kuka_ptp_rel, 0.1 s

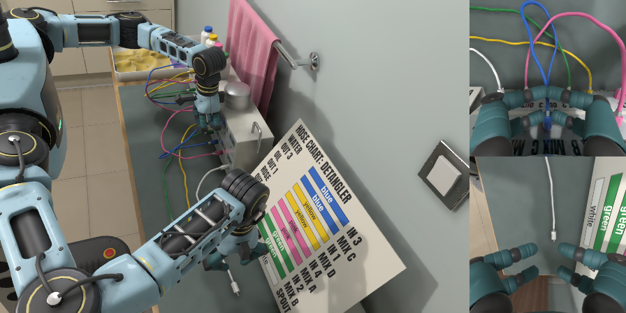R joints 76 82 -76 111 88 -91 29, 415 -384 911, 0 0 -100, 100 0 0, 24, tips 19 -20 109, 19 20 109, -19 20 109, -19 -20 109. L joints 79 22 -79 87 79 -97 -28, 490 55 900, 0 0 -100, 3 100 0, 0, tips 19 4 110, 19 -7 110, -19 -11 108, -19 12 108. Torso joints 650. Base. Camera 224 -723 1590, 31 65 -69, 93 -34 10

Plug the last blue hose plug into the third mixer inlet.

L: PTP_REL {A1 0.04, A2 -0.16, A3 0.00, A4 -0.43, A5 -0.03, A6 0.04, A7 -0.26}
